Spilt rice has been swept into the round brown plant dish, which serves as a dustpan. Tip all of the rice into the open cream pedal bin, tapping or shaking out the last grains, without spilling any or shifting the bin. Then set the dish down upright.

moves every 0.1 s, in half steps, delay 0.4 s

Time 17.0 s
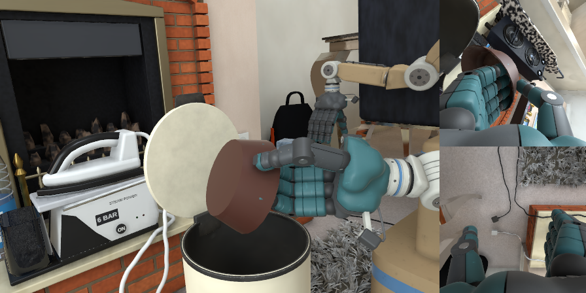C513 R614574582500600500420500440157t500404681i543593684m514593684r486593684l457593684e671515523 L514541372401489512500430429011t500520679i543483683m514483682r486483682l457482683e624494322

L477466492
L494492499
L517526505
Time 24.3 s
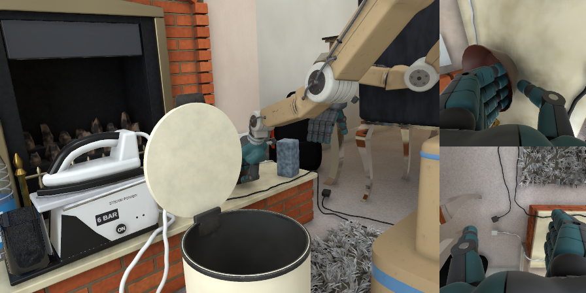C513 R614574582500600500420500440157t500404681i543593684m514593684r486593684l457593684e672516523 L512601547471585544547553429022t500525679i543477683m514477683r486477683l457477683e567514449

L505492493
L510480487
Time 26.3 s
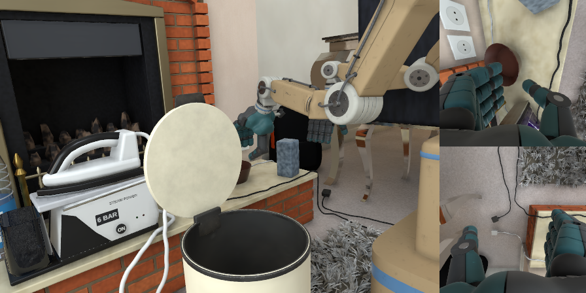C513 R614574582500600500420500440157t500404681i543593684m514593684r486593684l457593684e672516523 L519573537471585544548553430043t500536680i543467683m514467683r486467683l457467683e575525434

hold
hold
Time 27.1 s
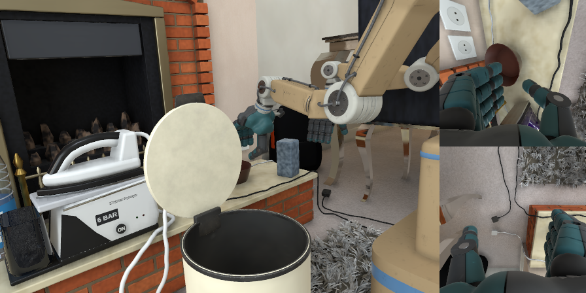C513 R614574582500600500420500440157t500404681i543593684m514593684r486593684l457593684e672516523 L519573538471585544548553430043t500536680i543467683m514467683r486467683l457467683e575525434

done
